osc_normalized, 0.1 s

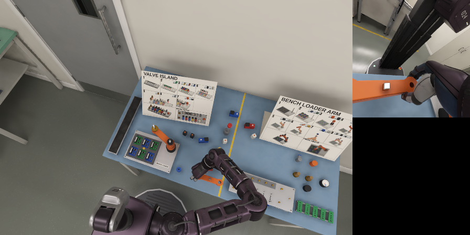R 324 -214 903, 0 0 -100, -76 65 0, 31, tips 12 17 104, 20 60 105, 5 61 105, -8 36 47, -18 35 43. Base. Camera 118 -193 2076, 38 15 -91, 29 -96 -3

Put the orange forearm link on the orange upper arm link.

[0.037, 0.060, 0.035, 0.007, 0.001, -0.088, 0.58, 0.000, 0.000, 0.000, 0.000, 0.000, 0.000, 0.000, 0.000, 0.000, 0.000, 0.000, 0.000, 0.000, 0.000, 0.000, 0.000, 0.000, 0.000]
